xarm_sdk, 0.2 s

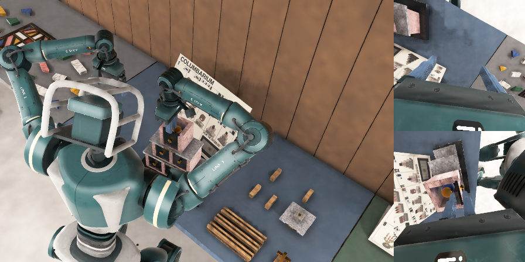R 281 -101 326, 0 0 -100, -100 10 0, 17. L 396 212 281, 0 0 -100, 10 99 0, 104. Base. Camera -486 -507 1308, 61 25 -75, 42 -91 4
right.set_servo_cartesian([281.3, -100.9, 325.9, 179.9, 0.2, -95.7])
right.set_gripper_position(128)
left.set_servo_cartesian([396.4, 212.1, 281.1, 179.9, 0.0, 174.2])
left.set_gripper_position(803)
base.move(0.0, 0.0, 0.0)

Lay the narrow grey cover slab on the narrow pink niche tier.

right.set_servo_cartesian([289.0, -124.0, 346.9, 179.9, 0.2, -96.2])
right.set_gripper_position(164)
base.move(0.0, -0.2, 0.0)
